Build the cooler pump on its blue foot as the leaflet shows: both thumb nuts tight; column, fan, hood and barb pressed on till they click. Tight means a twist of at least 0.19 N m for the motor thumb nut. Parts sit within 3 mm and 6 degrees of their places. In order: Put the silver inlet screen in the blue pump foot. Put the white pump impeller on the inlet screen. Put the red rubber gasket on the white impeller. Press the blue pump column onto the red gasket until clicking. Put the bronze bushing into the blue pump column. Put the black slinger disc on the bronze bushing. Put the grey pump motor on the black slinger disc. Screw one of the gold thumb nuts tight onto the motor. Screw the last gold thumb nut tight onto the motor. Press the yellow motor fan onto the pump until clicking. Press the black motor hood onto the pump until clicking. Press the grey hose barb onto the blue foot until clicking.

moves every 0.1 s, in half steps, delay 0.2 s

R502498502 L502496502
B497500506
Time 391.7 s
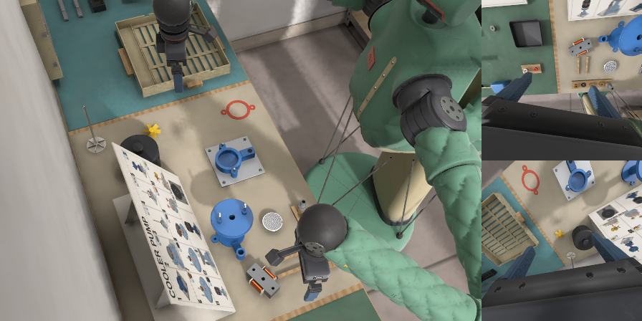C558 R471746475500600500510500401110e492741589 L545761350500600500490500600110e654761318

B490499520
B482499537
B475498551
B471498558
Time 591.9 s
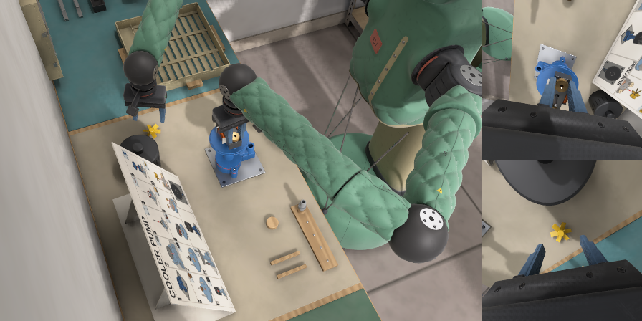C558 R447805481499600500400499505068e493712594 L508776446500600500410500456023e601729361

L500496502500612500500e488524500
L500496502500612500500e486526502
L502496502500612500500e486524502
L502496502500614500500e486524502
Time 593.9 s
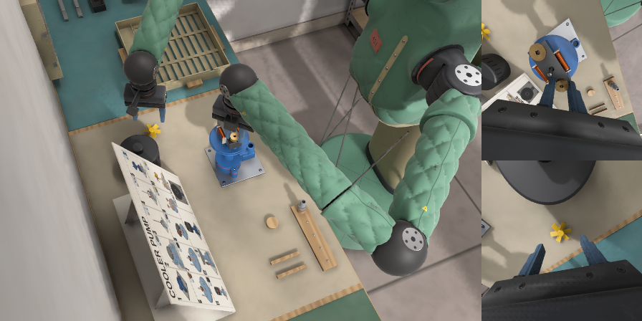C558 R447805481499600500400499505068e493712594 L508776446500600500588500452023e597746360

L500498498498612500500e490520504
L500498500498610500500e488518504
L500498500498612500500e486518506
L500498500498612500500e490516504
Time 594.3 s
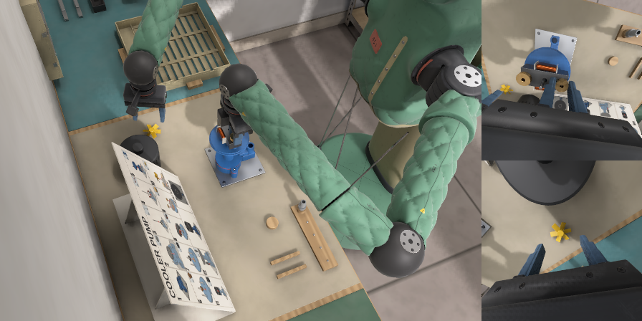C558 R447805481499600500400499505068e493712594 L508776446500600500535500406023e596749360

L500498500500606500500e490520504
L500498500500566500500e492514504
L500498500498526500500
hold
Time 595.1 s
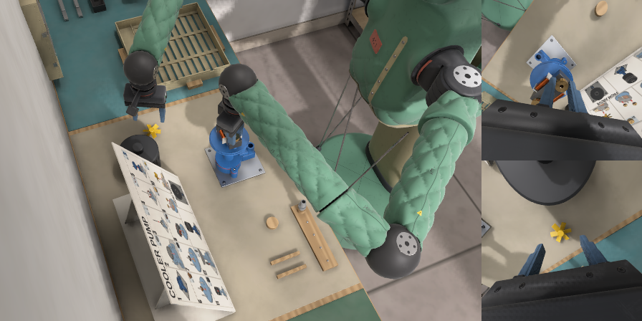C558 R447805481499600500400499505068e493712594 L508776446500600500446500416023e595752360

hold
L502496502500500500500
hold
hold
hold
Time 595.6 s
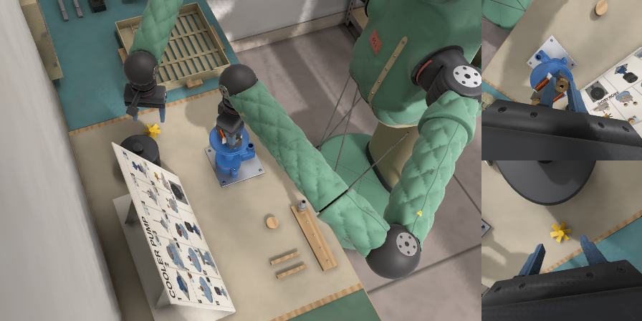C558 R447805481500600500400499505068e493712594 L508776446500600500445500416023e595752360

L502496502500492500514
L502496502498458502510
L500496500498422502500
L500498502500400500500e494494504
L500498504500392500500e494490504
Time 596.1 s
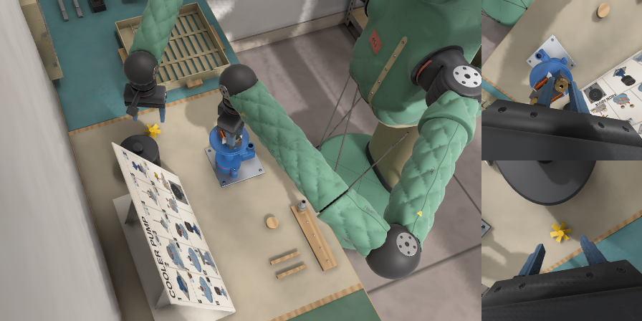C558 R447805481499600500400499505068e493712594 L508776446500600499456499410038e595751360

L500496504500390500500e496490504
L502496504500388502500e498494502
L502496504500390502500e496498502
L500494504500390500500e494492504
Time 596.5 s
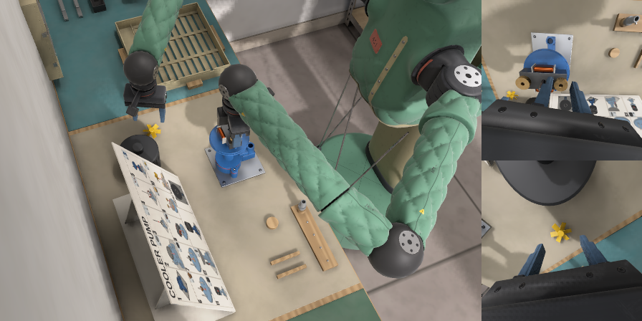C558 R447805481499600500400499505068e493712594 L508776446500600500531499405033e596748360

L502498502500390500500e496492504
L502498502500390500500e496492504
L502494502500388500500e494492504
L502496502500390500500e494492504
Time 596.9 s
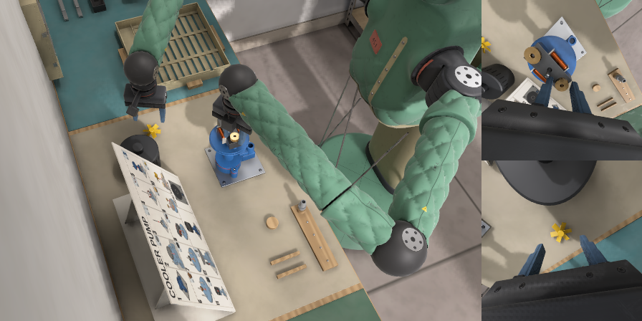C558 R447805481500600500400500505068e493713594 L508776446500600500590500457033e597746360

L502498502500390500500e496492504
L500498502500390500500e496492504
L500496504500392500500e494492504
L500496504500388500500e494490504
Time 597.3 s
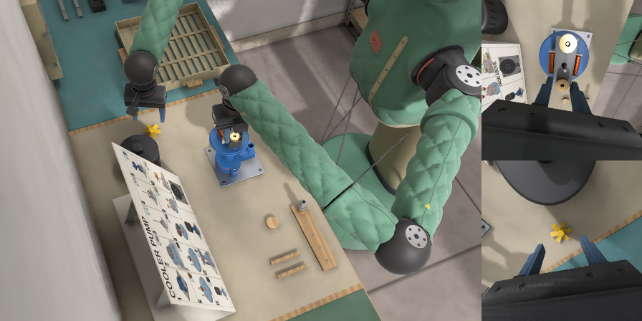C558 R447805481499600500400499505068e493712594 L508776445500600500593500537033e598743360

L502496502500390502500e496492504
L502496502500390502500e496494504
L502496502500390500500e496492504
L502496502500390500500e494490506
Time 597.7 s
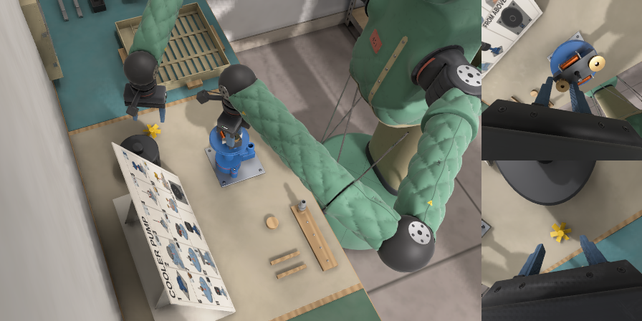C558 R447805481499600500400499505068e493712594 L508776445500600500537500593033e598739360

L502498502500388500500e494490506
L500496504500390500500e494490506
L500496504500422500500e494494504
L502496504500464500500
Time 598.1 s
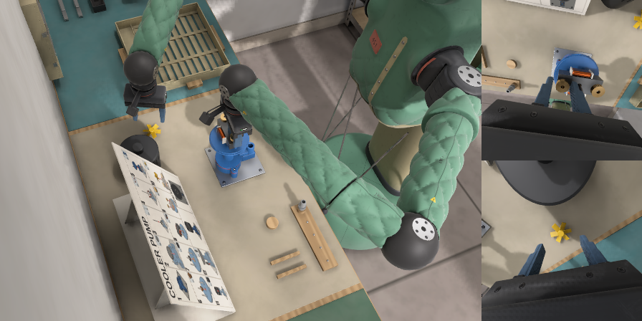C558 R447805481500600500400499505068e493712594 L508776445500600500458500591033e599736360

L502496502
L502498502500500500482
hold
hold
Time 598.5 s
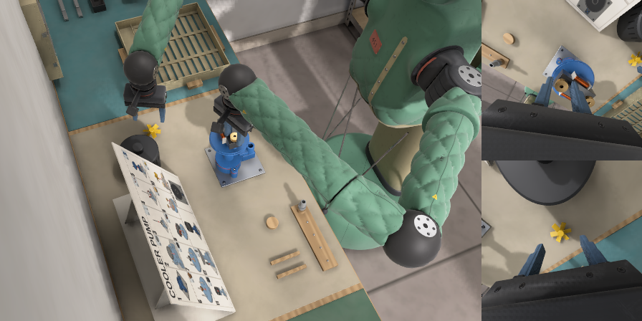C558 R447805481499600500400499505068e493712594 L508776445500600500429500571033e600734360

hold
hold
hold
hold
hold
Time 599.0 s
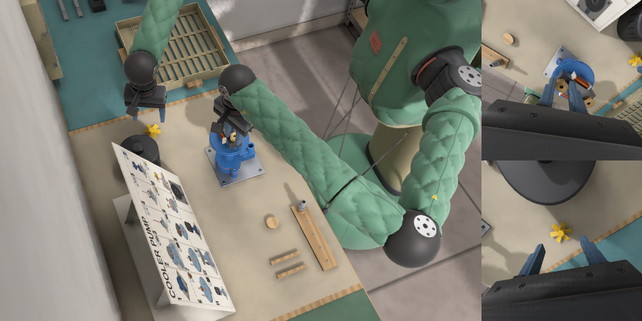C558 R447805481500600500400499505068e493712594 L508776445500600500430500571024e599735360

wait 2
L502496502500546500500
L502496504500590500500
L502496502500610500500e488522502
L502496502500612500500e488518502
L504496502500610500500e488520502
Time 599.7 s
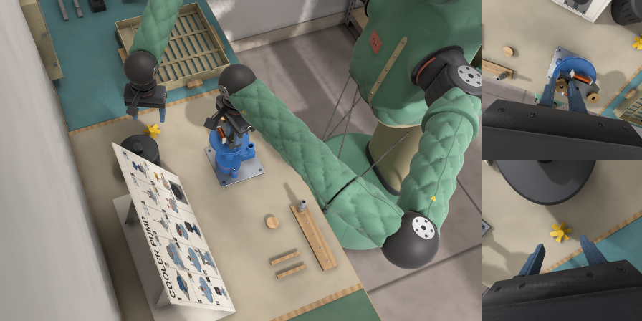C558 R447805481500600500400499505068e493712594 L508776446500600500455500589024e599737360

L504496500500612500500e488522502
L504496500500612500500e488522504
L504496500498610500500e488522504
L504496498498610500500e488522504
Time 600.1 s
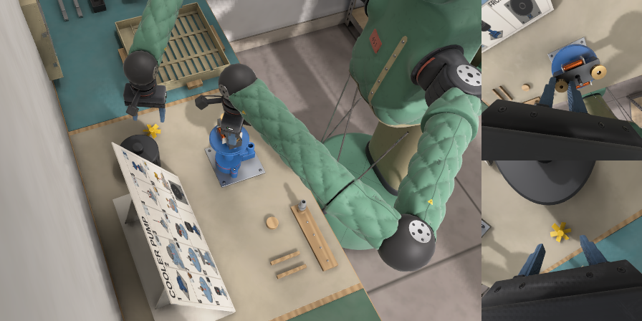C558 R447805481500600500400500505068e493712594 L508776446500600500535500594024e598740360

L502496498498612500500e486520504
L502496496498610500500e488518504
L502496496498610500500e488520504
L502496496498612500500e488522504
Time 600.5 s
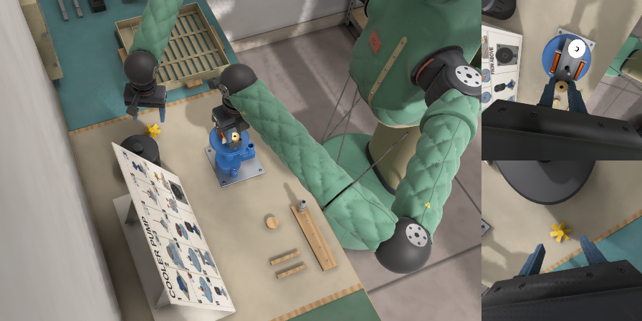C558 R447805481500600500400499505068e493712594 L508776446500600500592500538024e597743360

L500496496498610500500e488518504
L500496496498612500500e488518504
L500496496498610502500e490518504
L500496498498608502500e490518504
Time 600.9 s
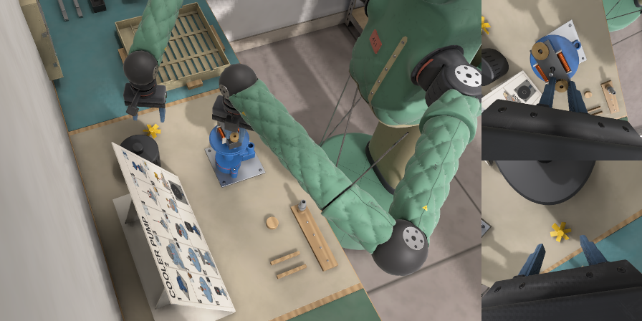C558 R447805481499600500400499505068e493712594 L508776446501600500591500459024e597746360

L502496500498610500500e488520504
L502496500498612500500e486518506
L502496500498612500500e488516506
L502496500500612500500e488518506
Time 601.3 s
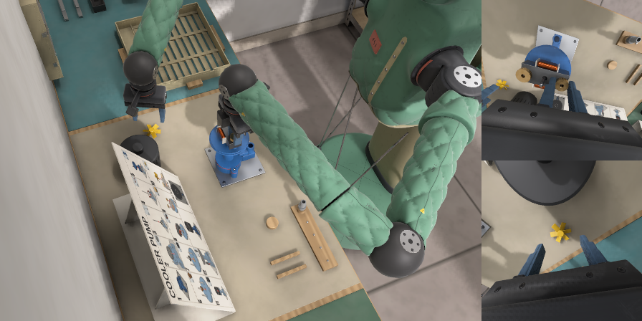C558 R446805481500600500400500505068e493712594 L508776446500600500533500406023e596749360

L502498502500486500500e492506504
hold
hold
hold
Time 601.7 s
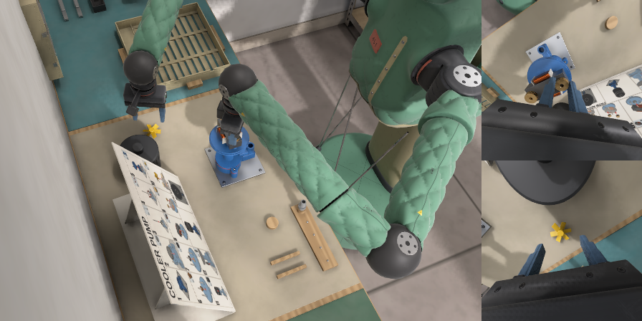C558 R447804481499600500400499505068e493712594 L508776446500600500481500402025e595751360

hold
L500498502498502500500
L500498502498506500500
L500498502500506500500
hold
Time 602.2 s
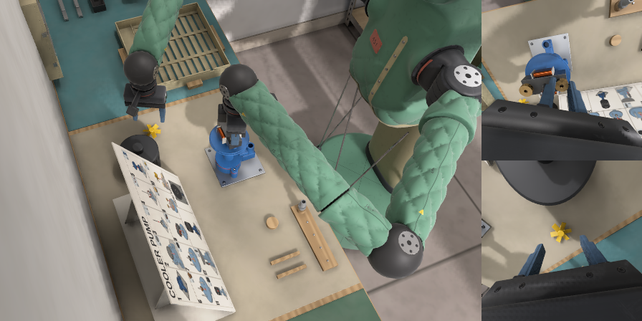C558 R447805481499600500400499505068e493712594 L508776446500600500499500400023e595750360

hold
L502498502
L502498502498500500514
L502498502498500500510
hold
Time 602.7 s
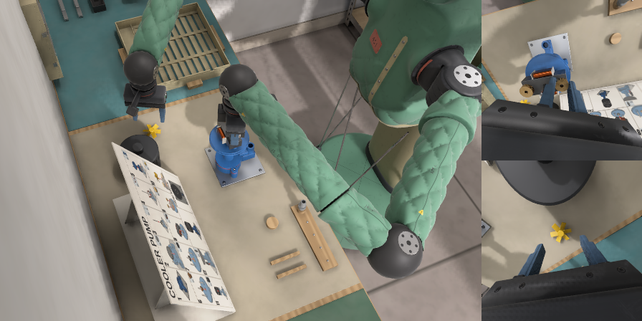C558 R447805481499600500400499505068e493712594 L508776446500600500496500400023e595750360

hold
hold
hold
L502496504
L502496504500500500482
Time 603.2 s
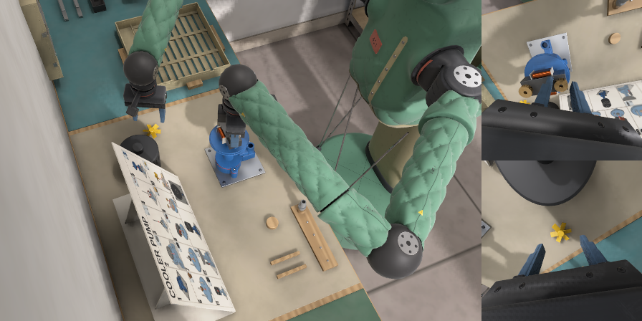C558 R447805481499600500400499505068e493712594 L508776446500600499496499400033e595750360

L500496502
hold
L498498502500506502500
L498496500500510502500
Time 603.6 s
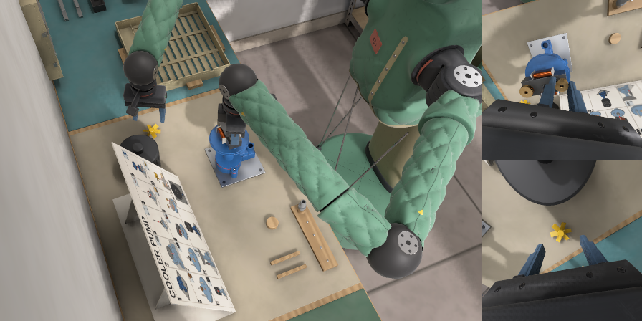C558 R447805481499600500400499505068e493712594 L508776446500600500496500400024e595750360

hold
hold
L500498500500504500500
L500498500500506500500
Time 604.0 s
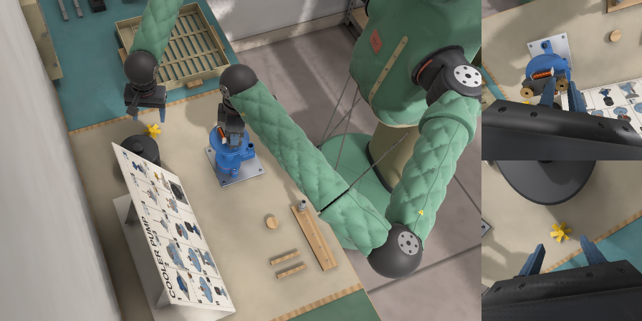C558 R447805481499600500400499505068e493712594 L508776446500600500492500400023e595751360

hold
hold
L500498500498504500500
L500498500498506500500
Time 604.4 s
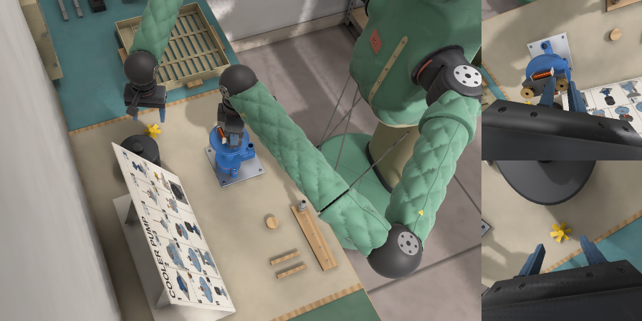C558 R447805481499600500400499505068e493712594 L508776446500600500490500401024e595751360

hold
hold
L500498500500504500500
L498498502500506500500
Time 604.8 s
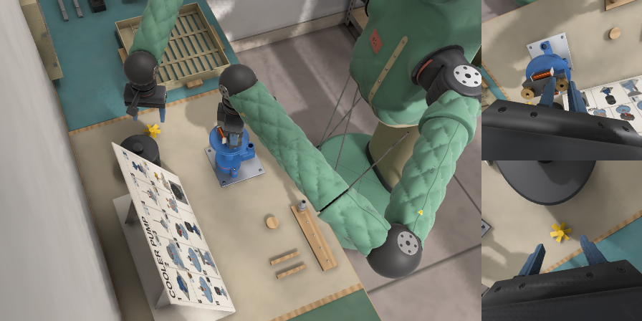C558 R447805481499600500400499505068e493712594 L508776446500600500488500401024e595751360

hold
hold
L500498500498502502500
hold
hold
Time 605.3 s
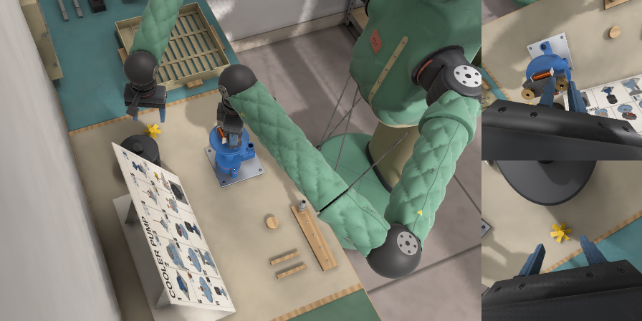C558 R447805481499600500400499505068e493712594 L508776446500600500486500401024e595751360

hold
L500496502
L500496502500502500500
L502496502500506500500
L502496502500512500500
L502496502498516500500
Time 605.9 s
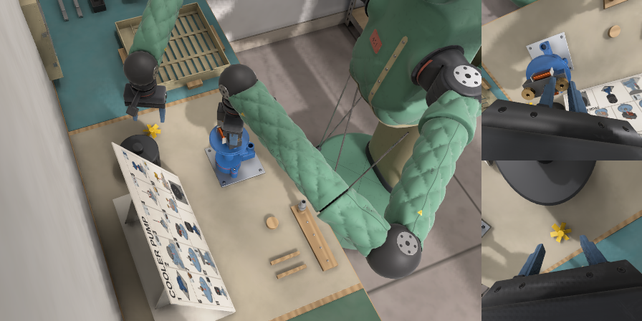C558 R447805481499600500400499505068e493712594 L508776446500600500485500401024e595751360

L500496502498516500500
hold
hold
L502496502
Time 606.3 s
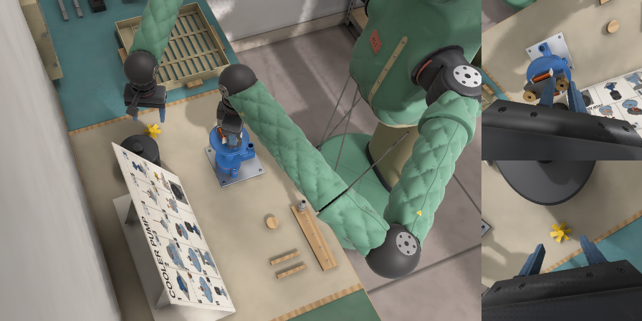C558 R447805481499600500400499505068e493712594 L508776446500600500476500403024e595751360

hold
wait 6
L502496502500516500500
L502496502500532500500e496504502
L502496502500540500500
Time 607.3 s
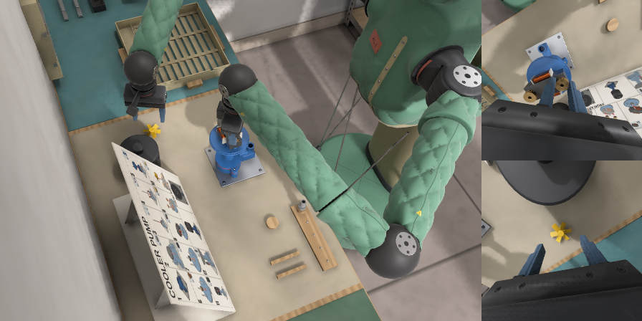C558 R447805481499600500400499505068e493712594 L508776446500600500474500403024e595751360

L502496502500536500500
L500496502500524500500
hold
hold
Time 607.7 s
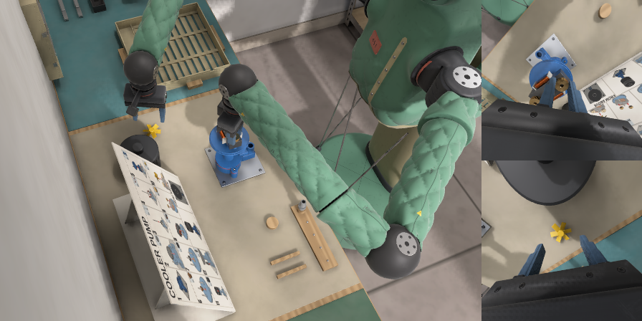C558 R447805481499600500400499505068e493713594 L508776446500600500451500413024e595752360

L502494502498500500515
L502492502498492500510
L502492502500454502500
L500492502500412502500
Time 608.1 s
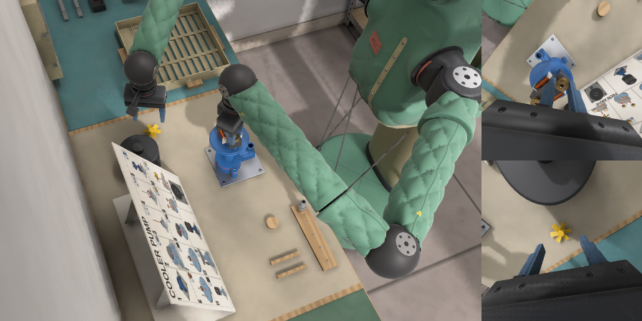C558 R447805481500600500400499505068e493713594 L508776446500600500449500414023e595752360

L502496502500392500500e496490504
L502498504500388500500e496488504
L500496504500388500500e496488504
L500498504500390500500
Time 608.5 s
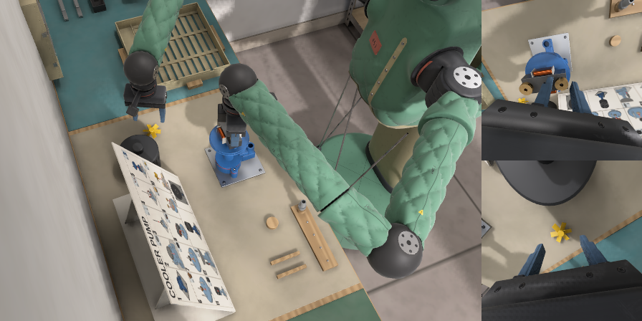C558 R447805481499600500400499505068e493713594 L508776446500600500511500401033e595750360

L500496502500386500500
L502496502500392500500
L502498502498434500500e494494504
L502498504498476500500
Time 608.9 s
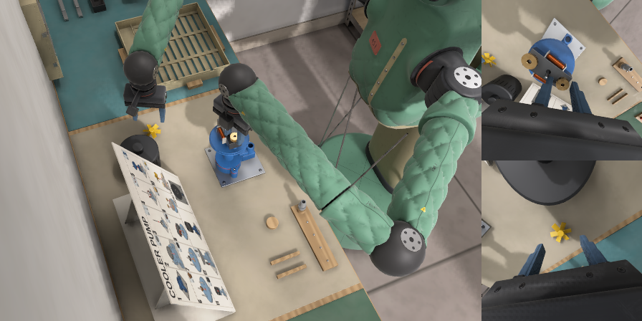C558 R447805481500600500400499505068e493713595 L508776446500600500574500433033e596747360

hold
L502496502500500500478
hold
hold
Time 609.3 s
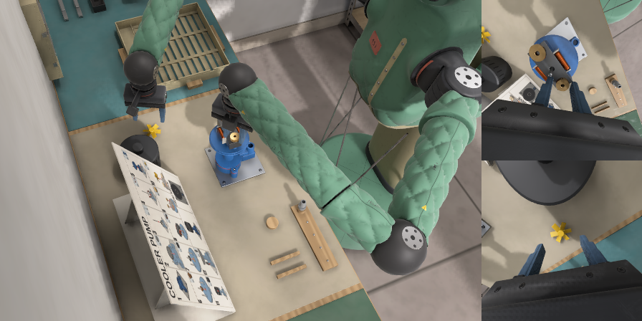C558 R447805481499600500400499505068e493713594 L508776446500600499591500458033e596745360

hold
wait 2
L500496504500548500500
L500496504500594500500e488520504
L500498504500612500500e488520504
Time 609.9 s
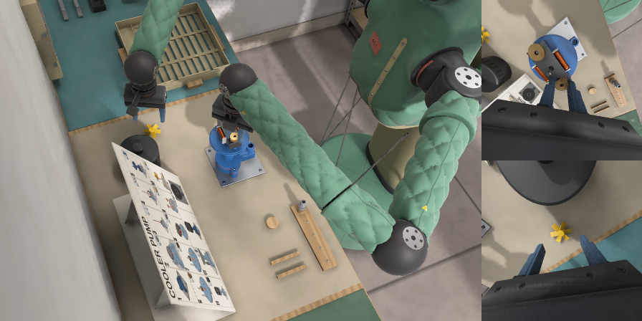C558 R447805481499600500400499505068e493713594 L508776446500600499591500458023e596746360

L502498502500466500500e496504502
hold
hold
hold
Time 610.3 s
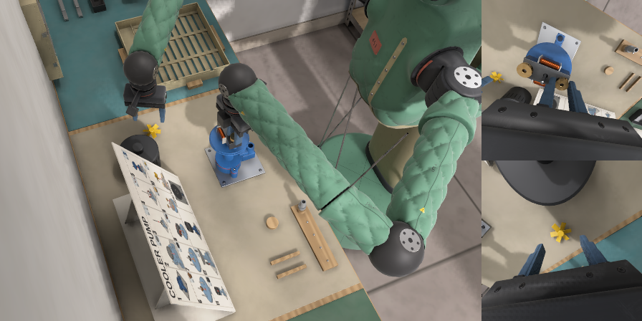C558 R447805481499600500400499505068e493713594 L508776446500600499554499416024e596748360

hold
L502498504500506500500
L502496504500510500500
L502496504500510500500
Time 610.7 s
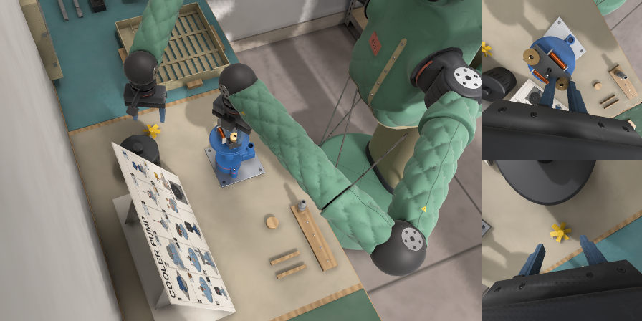C558 R447805481499600500400499505068e493713595 L508776446500600499582499443023e596747360

hold
hold
L502498504498510500500
L502498504498520500500
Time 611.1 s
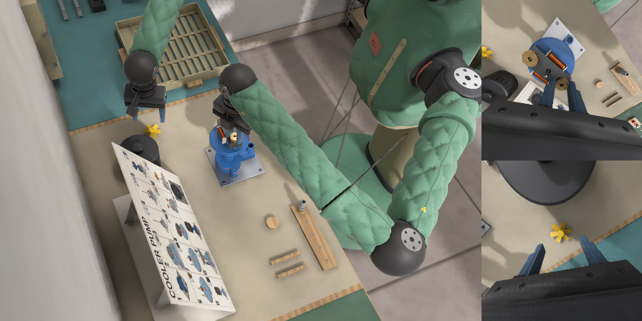C558 R447805481500600500400499505068e493713595 L508776446500600500579499439023e596747360

L502498504500524500500
L502496504500522500500
L502496502500514500500
hold
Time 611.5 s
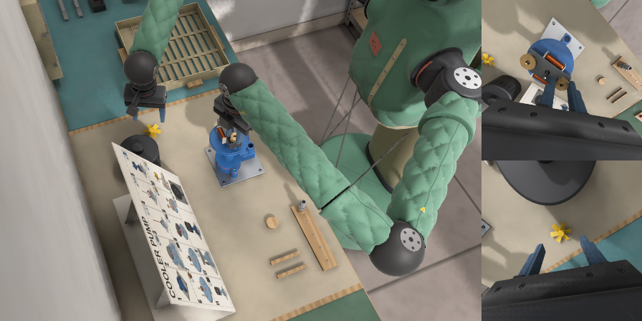C558 R447805481499600500400499505068e493713595 L508776446500600499572499431023e596747360

hold
L502496502500502500515
L502496502500502500510
hold
L502496504500500500500
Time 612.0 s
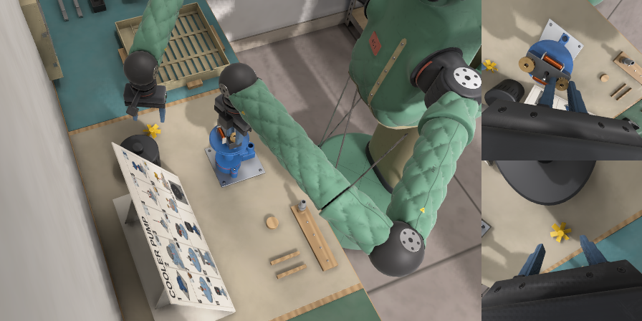C558 R447805481499600500400499505068e493713595 L508776446500600499568499426023e596748360

hold
hold
hold
R502508504 L502482502
R502520504 L504466500e494486504
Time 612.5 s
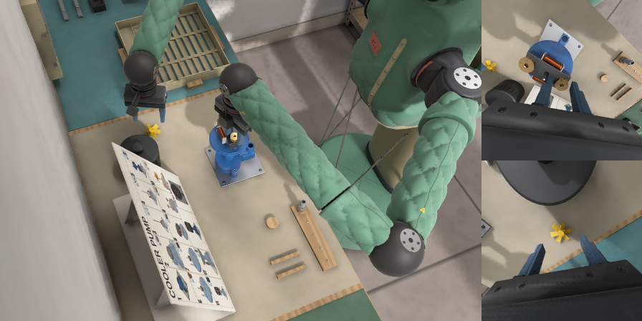C558 R447805481499600500400499505068e493713595 L508776446500600499568499426033e596748360

R502536502500502500500 L512458494502496498500e508468500
R502544502 L526462482506490494503e528462492
R504546502 L550476464512482488500e552486476
R502532500 L568492452516476484500e568514464
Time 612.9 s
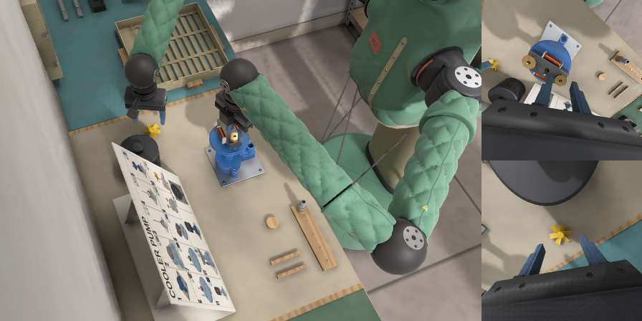C558 R447809481499600500400499506068e492715594 L509770445501600500568499427033e597743360

R504526500 L578520446520472484496e582536458
R502524502 L578542446522470482500e590550458
R500512502 L574552450524470482500e594552463
R500504504 L570556454524472484506e598552467
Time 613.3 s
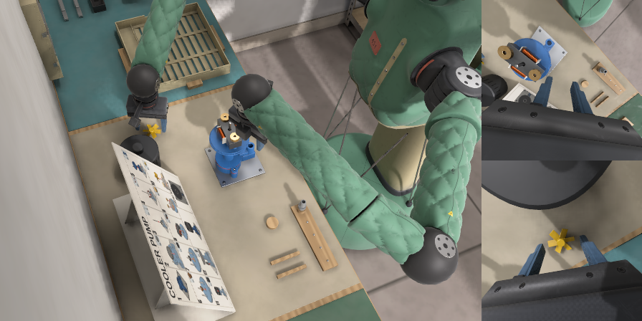C558 R447818481500600500400500506068e491719593 L522770436509599512579500439036e613744353

L568554454524472486500e600548473
L568556452526470488500e610544477
L566554452526470490500
L564554452526470490500
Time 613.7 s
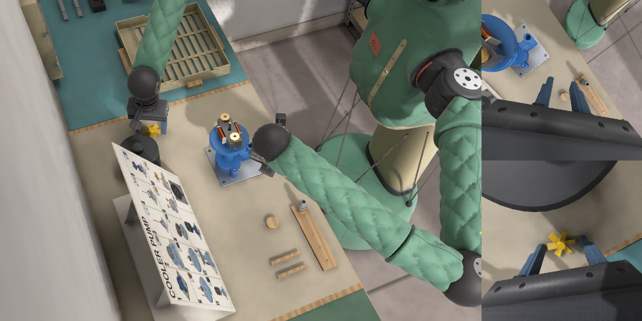C558 R447820481500600500400499506068e491720593 L537782425516593532590500457032e636753345

L558552456524474492500
L550546460522476494500
L536532472516482498500
L524516484510490498500
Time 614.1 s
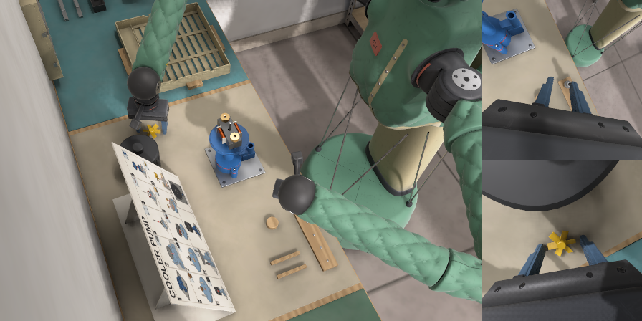C558 R447820481499600500400499506068e491720593 L550794415512584552597500477032e662761343

L512506494
L502500498502498500500
hold
L502496502
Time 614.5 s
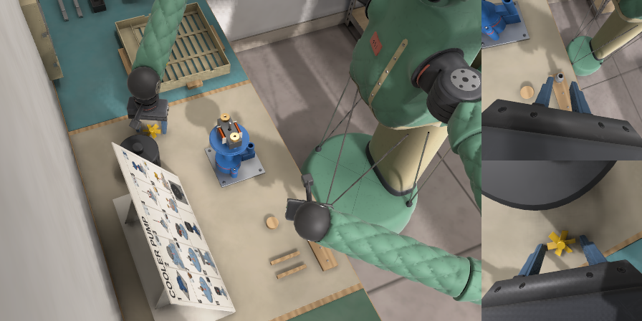C558 R447820481500600500400500506068e490721593 L556799410509579560599500486032e673763344

hold
hold
R502498502
hold
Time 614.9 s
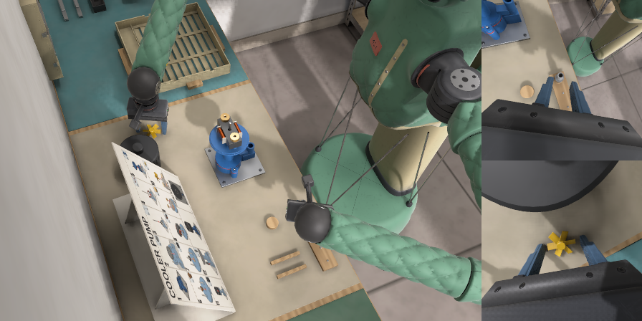C558 R447820481500600500400500506068e490721593 L556799410508579561599500487032e674763344

hold
R502496502
hold
hold
R502498502500500500474
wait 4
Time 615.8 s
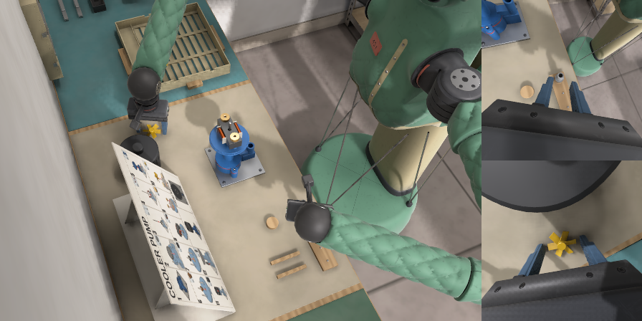C558 R447820481500600500400500506068e490721593 L556799410508579561599500487032e674763344

hold
hold
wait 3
R502478504e496496488 Le488490500
R504458504e500484490
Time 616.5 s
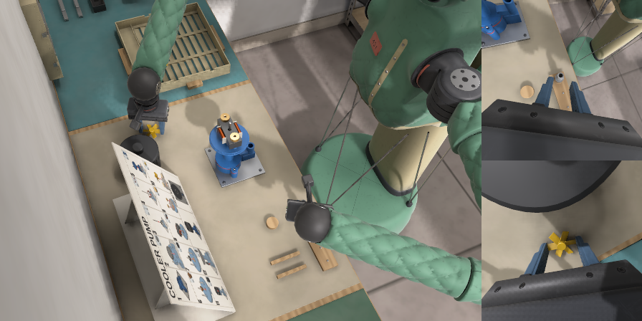C558 R447820481500600500400500506053e490721593 L556799410508579561599500487032e674763344

R514438498
R528432492
R544416478
R562414470
